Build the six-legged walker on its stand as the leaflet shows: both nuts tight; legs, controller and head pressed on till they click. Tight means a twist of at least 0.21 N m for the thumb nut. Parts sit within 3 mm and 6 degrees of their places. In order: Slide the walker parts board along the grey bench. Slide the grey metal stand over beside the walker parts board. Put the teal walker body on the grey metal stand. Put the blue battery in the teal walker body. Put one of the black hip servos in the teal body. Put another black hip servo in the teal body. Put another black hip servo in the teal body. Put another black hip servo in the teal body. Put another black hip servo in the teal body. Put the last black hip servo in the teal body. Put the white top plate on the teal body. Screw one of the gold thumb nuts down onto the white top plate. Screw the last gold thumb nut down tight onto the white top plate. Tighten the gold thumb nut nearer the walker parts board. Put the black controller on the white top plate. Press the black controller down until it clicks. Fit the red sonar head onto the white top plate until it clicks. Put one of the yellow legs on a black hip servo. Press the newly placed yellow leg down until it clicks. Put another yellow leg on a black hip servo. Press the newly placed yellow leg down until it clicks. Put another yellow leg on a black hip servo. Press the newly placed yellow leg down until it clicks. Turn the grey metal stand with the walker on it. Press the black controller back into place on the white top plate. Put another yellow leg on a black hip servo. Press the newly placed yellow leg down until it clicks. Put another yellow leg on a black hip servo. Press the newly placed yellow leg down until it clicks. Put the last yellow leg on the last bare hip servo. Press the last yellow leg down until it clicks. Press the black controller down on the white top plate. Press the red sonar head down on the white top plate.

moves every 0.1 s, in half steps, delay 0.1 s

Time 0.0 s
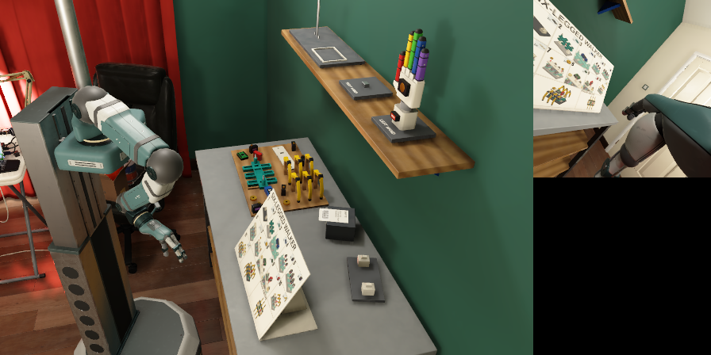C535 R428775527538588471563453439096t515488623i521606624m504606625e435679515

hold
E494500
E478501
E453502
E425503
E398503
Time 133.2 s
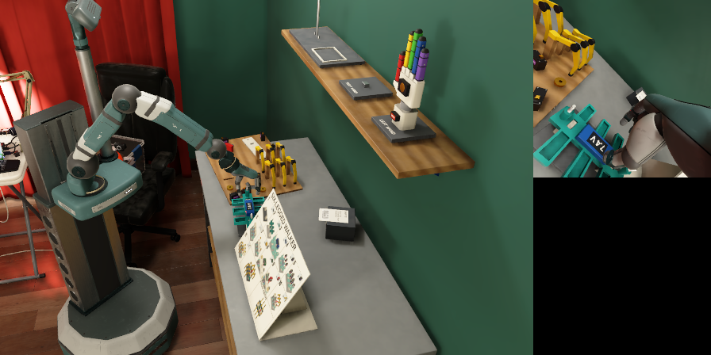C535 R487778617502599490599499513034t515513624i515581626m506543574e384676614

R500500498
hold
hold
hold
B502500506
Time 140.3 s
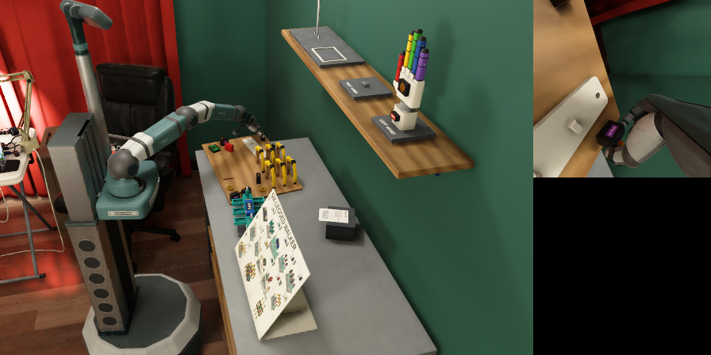C535 R499803775569573501483514598023t515519624i515571626m506543573e421729680

Rm500500497
Rt502521496i503480495m500500497
Rt502521495i503481495m500500497
Rm500500497
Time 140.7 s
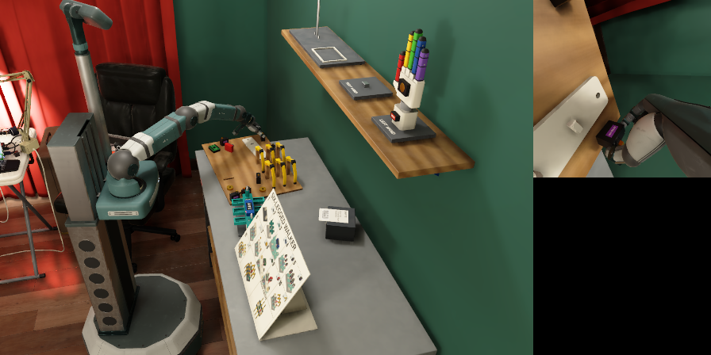C535 R499803775569573501483514598021t515520624i515570625m507544569e421729680

hold
R500498500m500500497
R500490500
R499478498m500500497
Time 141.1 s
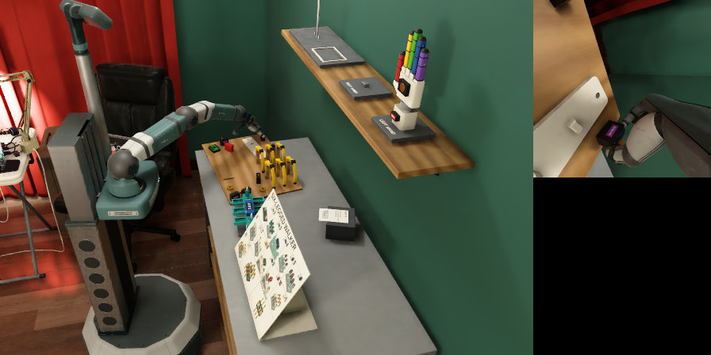C535 R499803775568573501483514598021t515521624i515570625m507544566e421729680

R496462495
R491454489
R472468464t501520495m500501499
R448488436
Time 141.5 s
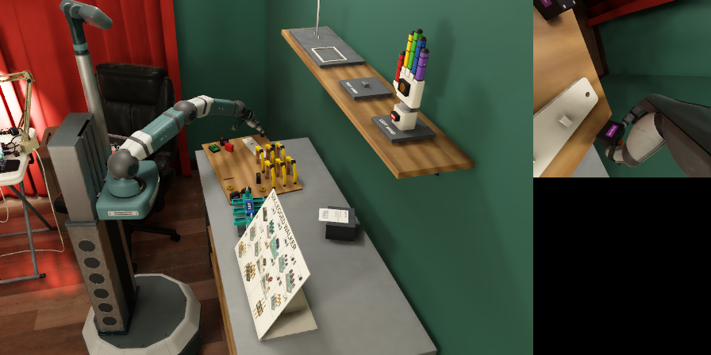C535 R497796773569573502483514598021t515521624i515570625m507544564e420723679

R432496419
R431500414
R431500414
R436504421498500501500
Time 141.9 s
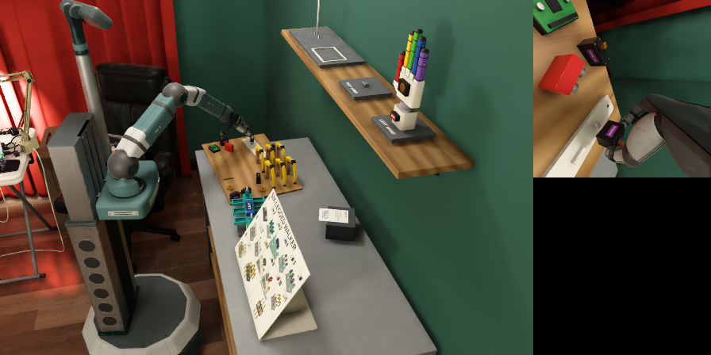C535 R483795757569573502483513598022t515521624i515570625m507545563e414700672

R456524443
R478544469498500501500
R493548488
R498536497
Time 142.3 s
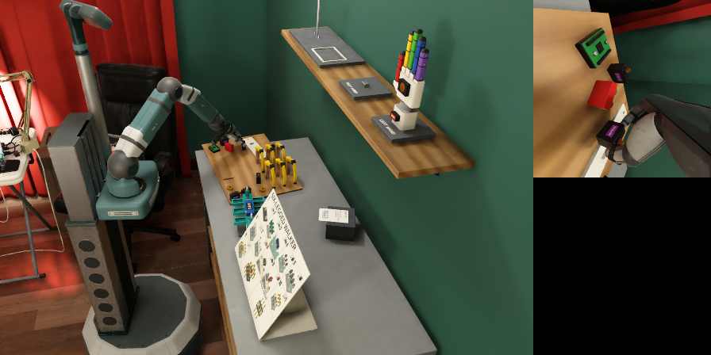C535 R475801746568573502482514597022t515521624i515570625m507545563e410692668

R499518498
hold
hold
hold
R502502499499504506500t502515497i503485496
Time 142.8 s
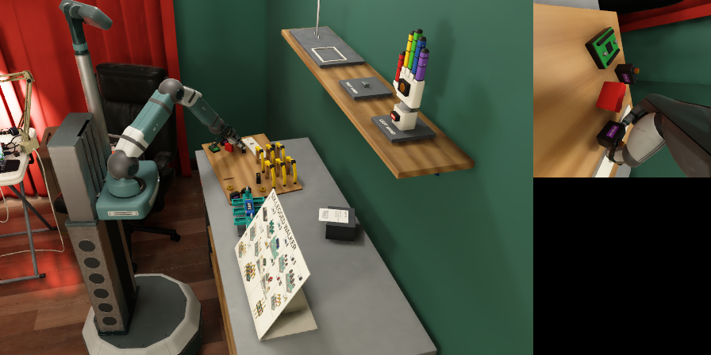C535 R475804746569573502482513597022t514521624i514570625m507545563e411694669

R503500500496508511500t501511498i502489498
R503500500495510516500t502508499i502491499
R504498502498514520500t501506499i501493499
R504498502497520522500t501505499i501494499m500500501
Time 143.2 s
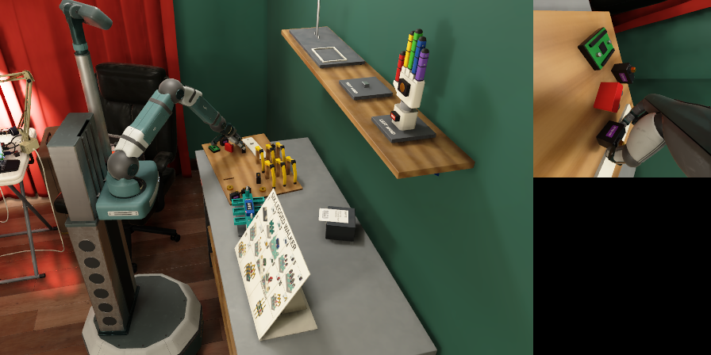C535 R475803746563577498486514598023t515520624i515571625m507545563e412694669

R506500501497522525500t500504499i501495499m500500502
R506500501498524524500i501496499m500500503
R504500502500526523500t500504500m500499503
R506500501500526523500i501497500m500499503
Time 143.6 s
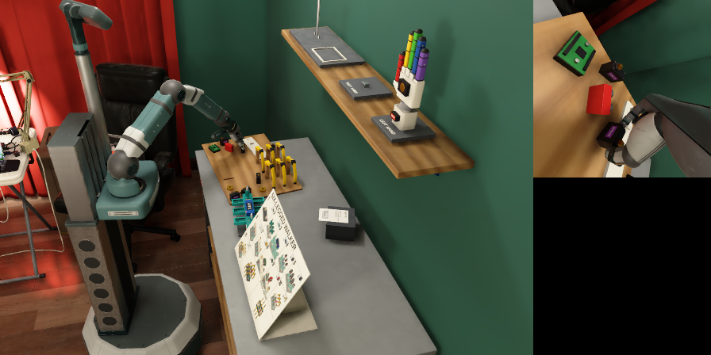C535 R475803746548587489499514599024t515519624i515571625m507544565e413696669

R506500501502526522500t501503500i500497500m500500503
R506500501503528520500m500500503
R506500501503528520500
R506500501503528518500
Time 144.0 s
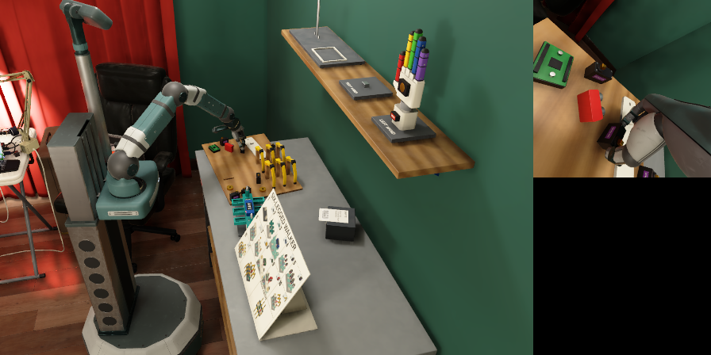C535 R475803746530594482516514598024t514519624i515571626m507544569e414698670

R506500501505528516500m500500501
R504500499504524515500
R503500500504520512500
R502502499503516508500i500497500m500500501
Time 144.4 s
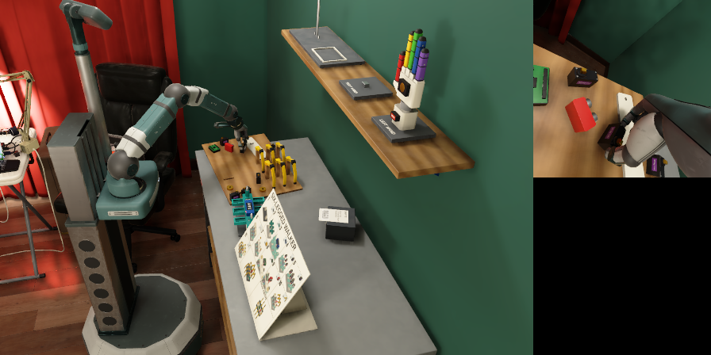C535 R476803747514597480534514593024t515519624i515571626m507544570e416700670

R502502499502512506500
hold
R502500499
hold
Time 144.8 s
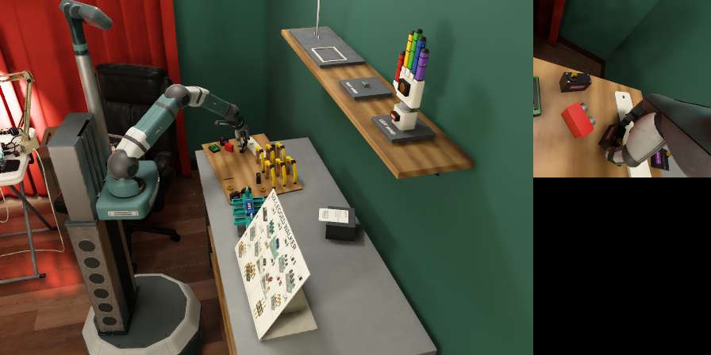C535 R476804747508598481541514590024t515519624i515571626m507543571e416701670

hold
hold
Rt500501500i500499500
Rt499500500i500500501
Rt500498500i500502500
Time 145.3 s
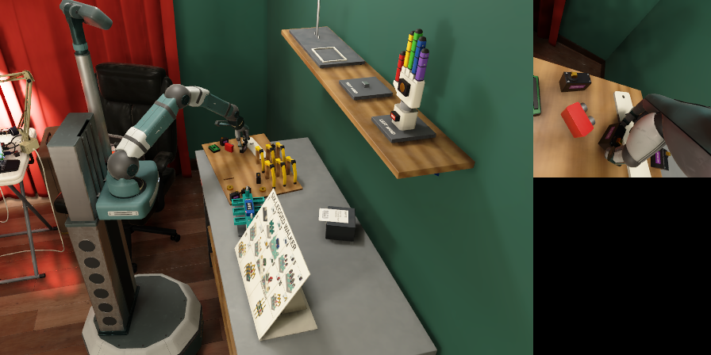C535 R476803746508598481541514590024t515519624i515572626m507543571e416701670

Rt500496500i500504500
Rt500493500i500508499m500500501
R500500500t500497500i500506499m500500502
Rt501500500i500503499m500500503
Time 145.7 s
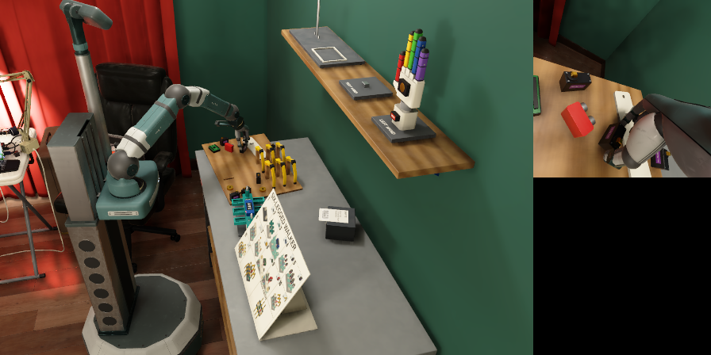C535 R476804746508598481541514590032t515514625i515578626m507543571e416701670

hold
R500490500i500499500
R500476500t500501500
R500460500t500498500i501502500
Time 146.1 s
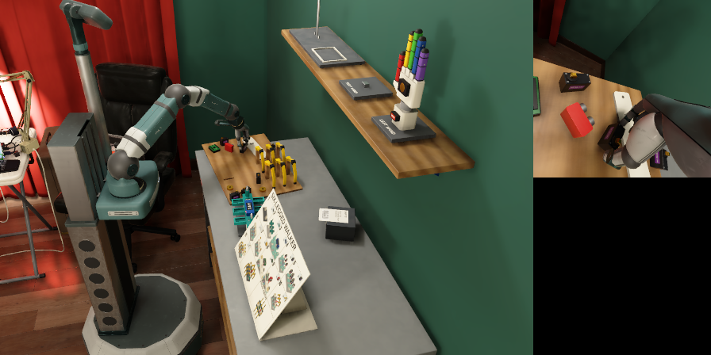C535 R476802746508598481541514590032t515515624i515579625m507543574e416700670

R500448500
R499448498505498496500i500502500
R495462496509494488500
R494478495512490483500
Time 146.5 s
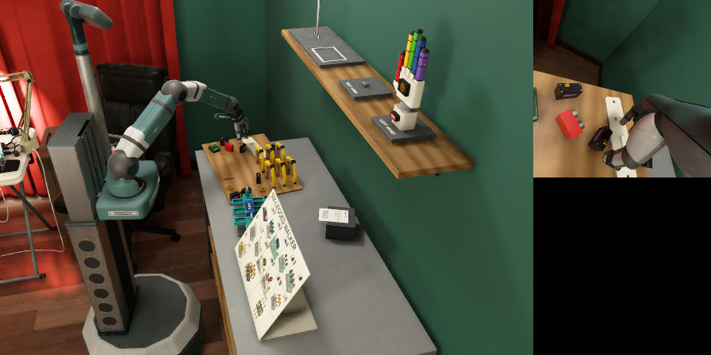C535 R476792747511598483541511591034t515513624i515581625m507543574e414695668

R494494495512490483500
R495508496509492488500
R496522498505496494500
R498522501
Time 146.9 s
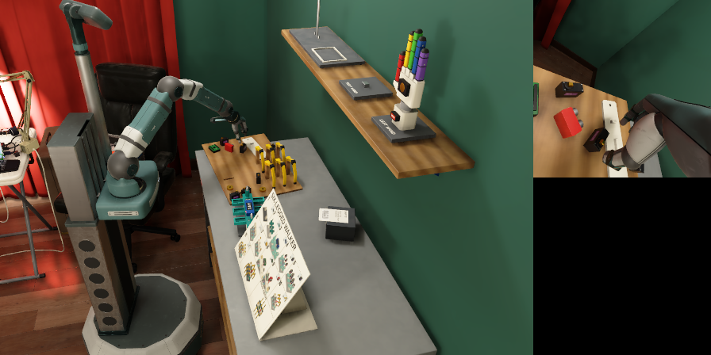C535 R475792746522597491535500593034t515513624i515581625m507543574e411690665

R500512500
hold
hold
hold
hold
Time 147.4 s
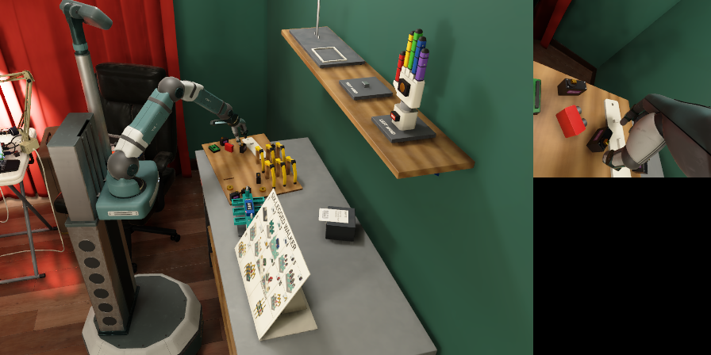C535 R475794746522597492535500594034t515513624i515581625m507543574e412691666

R500512500
R500524500
R502532499
R502530499
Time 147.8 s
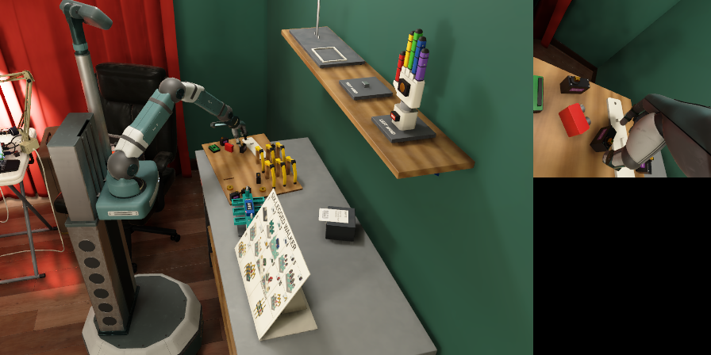C535 R475798746522597492535500594034t515513624i515581625m507543574e413692666

R500528500
R500522500
R500512500
hold
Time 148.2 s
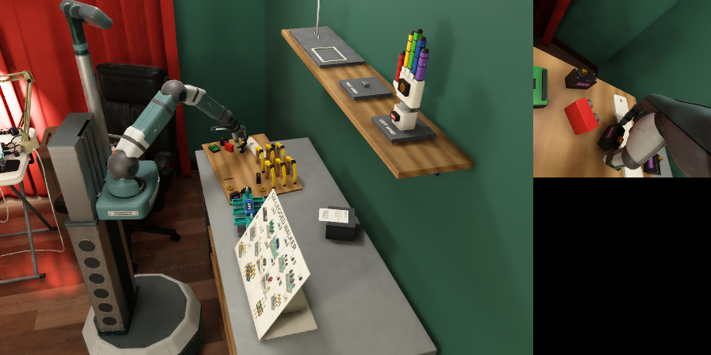C535 R475803746522597492535500594034t515513624i515581625m507543574e414695668

hold
Rt500505500i500495500
hold
Rt500505500i500495500
Rt500504500i500495500
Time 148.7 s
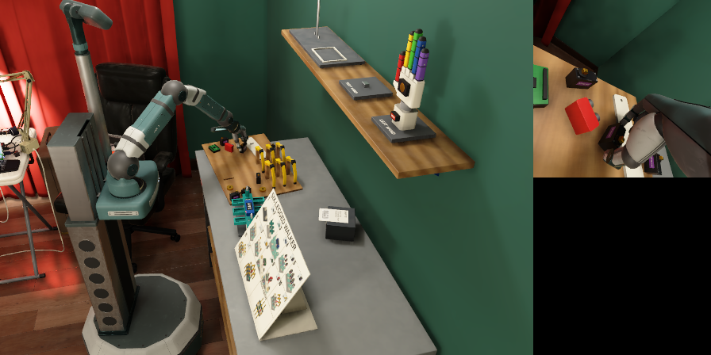C535 R475803746522597492535500594030t515516625i515577625m507543574e414696668

Rt500504500i500495500
Rt500504500i500495500
Rt500504500i500495500
Rt500504499i501495499
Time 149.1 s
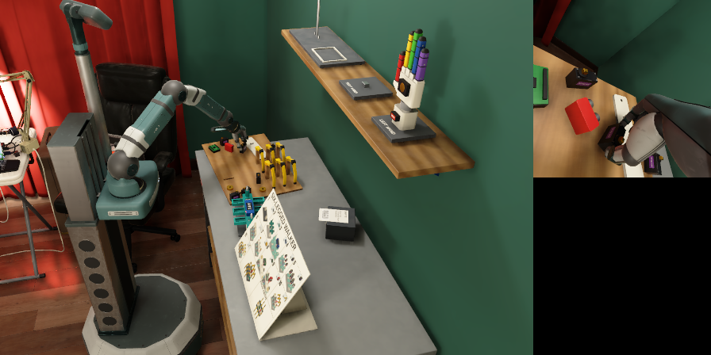C535 R475803746522597492535500594023t515520625i515573626m507543574e414696668

Rt501511498i502489498m500500498
Rt501518495i502482495m500500497
Rt501520495i502481495m500500497
Rt501520495i502480494m500500497
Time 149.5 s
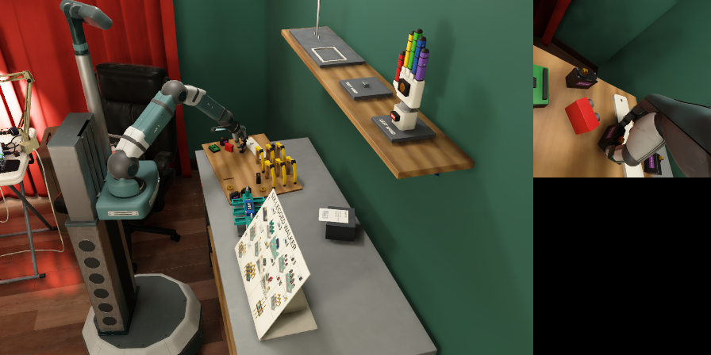C535 R475803746522597492535500594021t515522624i515571625m507544572e414696668

Rm500500497
Ri503480495m500500497
Rm500500497
R500500500500502503500t501517496i502483496m500500497
R500500500501504504500t501513498i501487497m500500497
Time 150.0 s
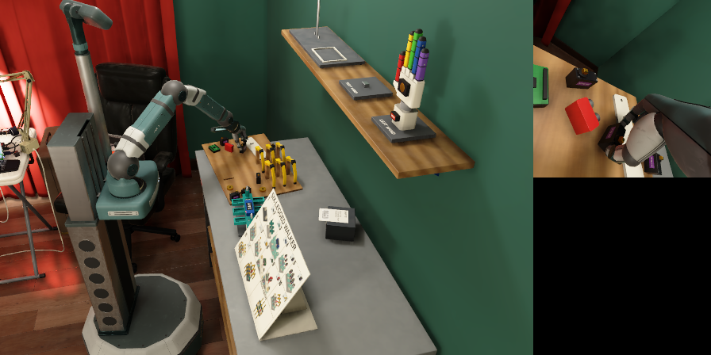C535 R475803746522597492535500594021t515522624i516571625m507544568e414696668

R502500499502508506500t501510498i501490498m500500497
R503502498503512508500t501508499i501492499
R503502498505514509500t501506499i501494499m500501499
R502502499506516511500t500505499i500495499m500501500
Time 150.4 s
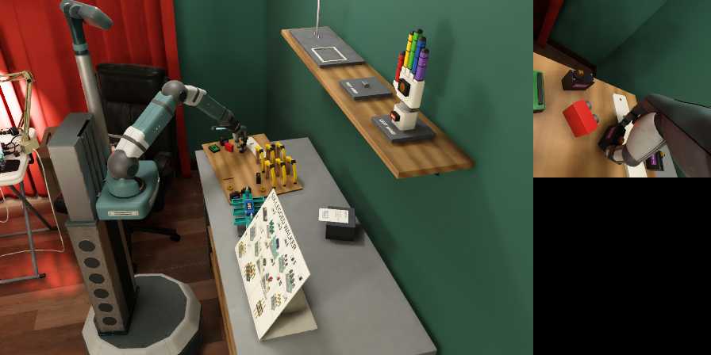C535 R475803746518598492541500591022t515521624i515571625m507544564e414696668

R502502499506516511500t500504499i500495499m500500502
R502502499503512508500i500496500m500500503
R502502499502508506500t501504500m500500504
Ri500497500m500500503
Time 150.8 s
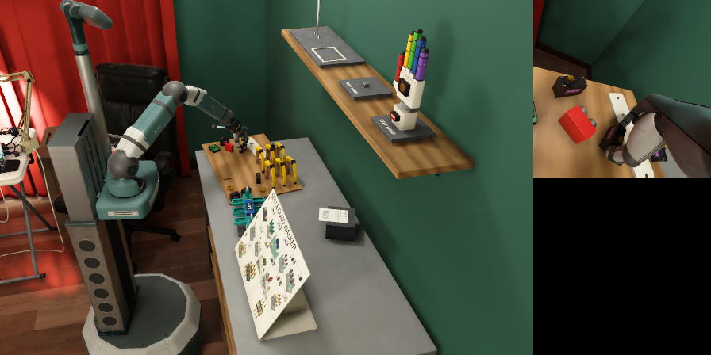C535 R475803746510599494550500587023t515520624i515571625m507544565e415696668

R502502499t501503500m500500503
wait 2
Rt501508499i501493498m500500501
R502500499t502515497i502486496m500500499
R500492500t502521495i503480494m500500497
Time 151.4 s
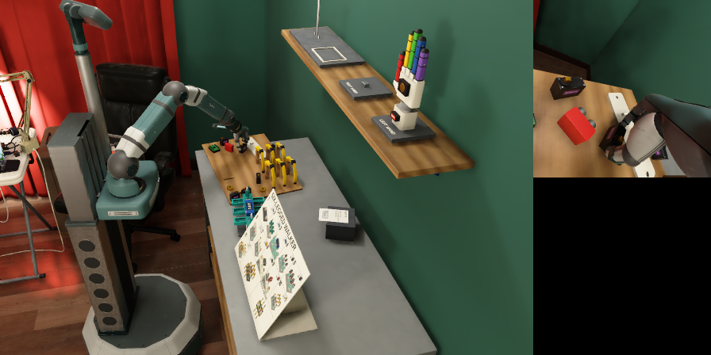C535 R475804746509599494552500586023t515520624i515571626m507544569e415696668

R500482500t502521495
R500464500m500500497
R500450500m500500497
R500438500m500500497
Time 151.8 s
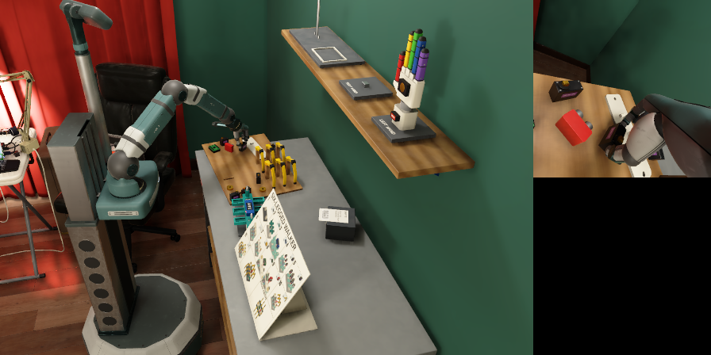C535 R475800746509599494552500586021t515521624i515570625m507544566e414694667

R500434500
R502442499
R502458499
R500478500
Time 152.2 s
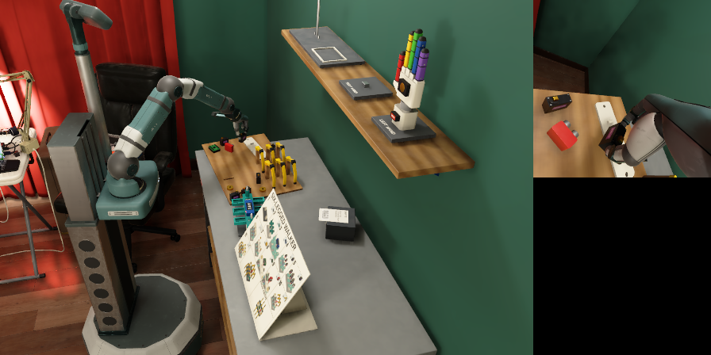C535 R475787746509599494552500586021t515521624i515570625m507544564e411688663

hold
Rm500501499
hold
hold
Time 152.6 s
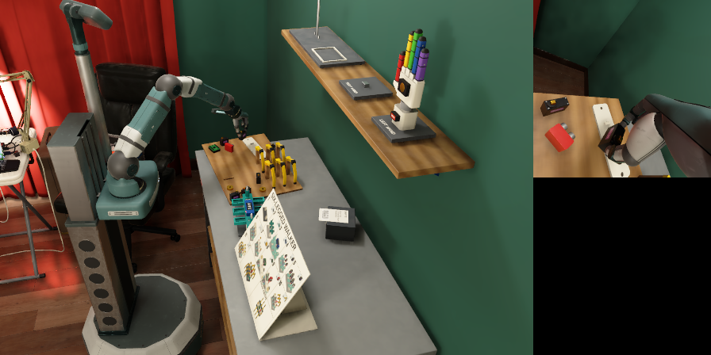C535 R475784746509599494552500586021t515521624i515570625m507544563e411687663

R500480500
R500460497501502502500
R503448488501508504500
R506450478500514510500
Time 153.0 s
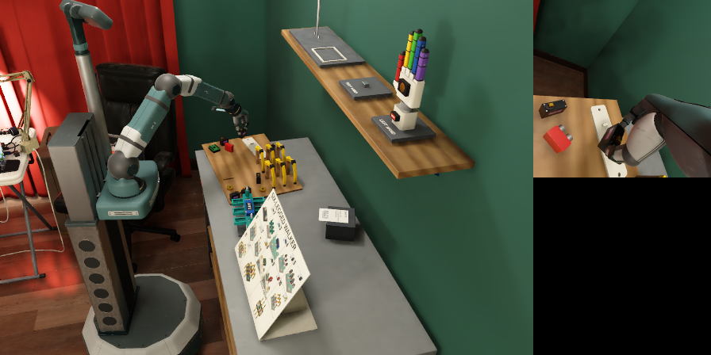C535 R475780746508600495552500585022t515521624i515570625m507545563e410686661

R509468465501522514500
R510488457502528519500
R512498453500532520500
R513498452500532520500
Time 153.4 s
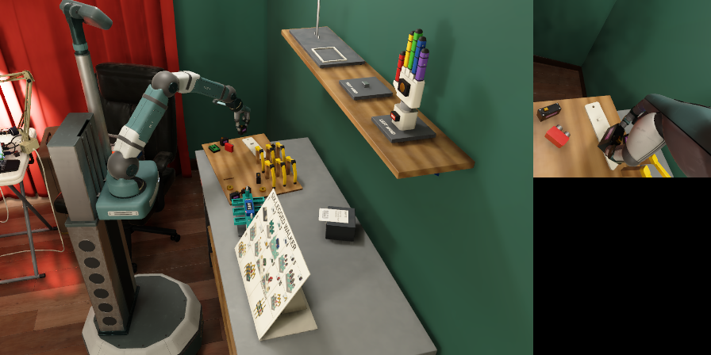C535 R476773739498600495564505576022t515521624i515570625m507545563e409682657

R510500451500532520500
R512500450502532519500
R513500452501534517500
R513500452501534517500
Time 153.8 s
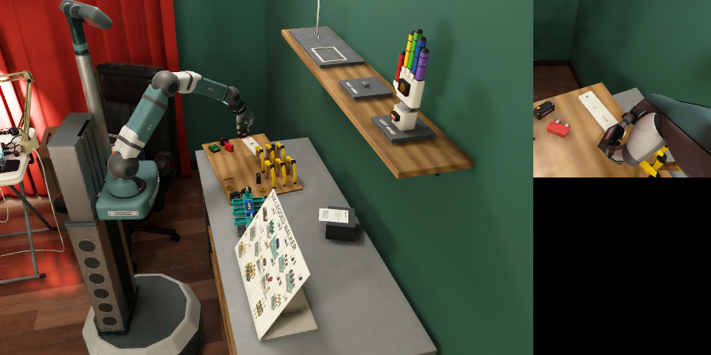C535 R478773729482598499579515559022t515521624i515570625m507545563e410680653

R510502451501534517500
R510500451501534517500
R510500451499532516500
R512500450499532516500
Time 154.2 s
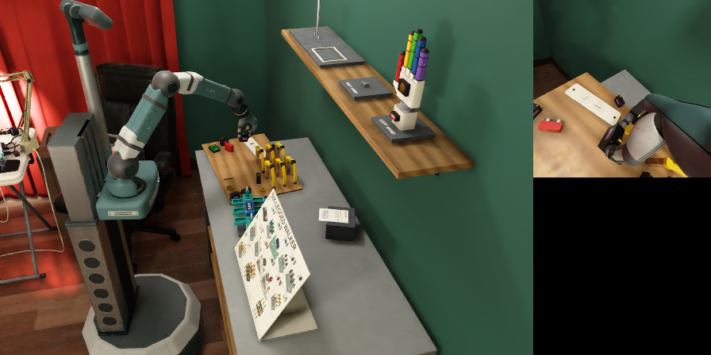C535 R479773720470595506589525537022t515521624i515570625m507545563e411678649

R512500453499534516500
R510500451499536516500
R510500451499534516500
R510500451498534514500
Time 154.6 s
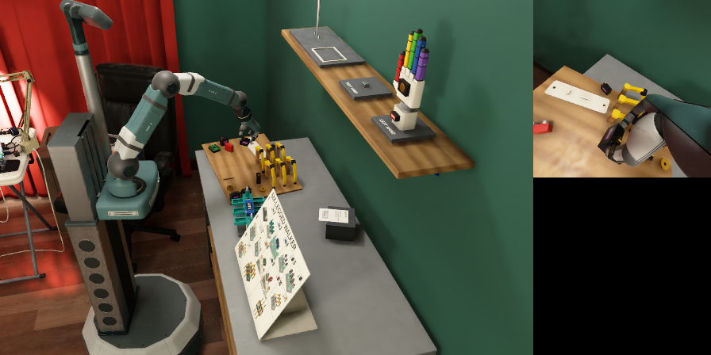C535 R481773710462591514592536514022t515521624i515570625m507545563e412677646

R509500453498534514500
R509500453500534513500
R509500453500534513500
R508502451498536514500
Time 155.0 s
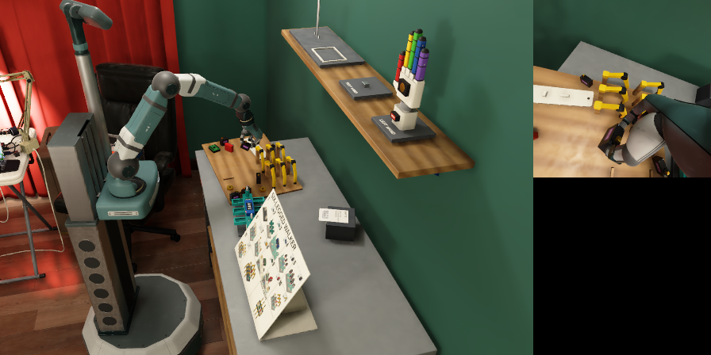C535 R483773700458587525589545490022t515521624i515570625m507545563e413676642

R508502451497536512500
R509500453497534512500
R509498453497534512500
R509500453499536511500
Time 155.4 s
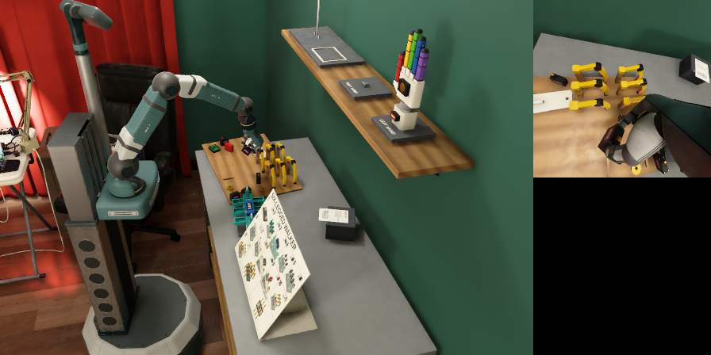C535 R484774691458584535578553467022t515521624i515570625m507545563e414675638

R507500454499536511500
R504500454497534512500
R506500452496534511500
R507502454496536511500
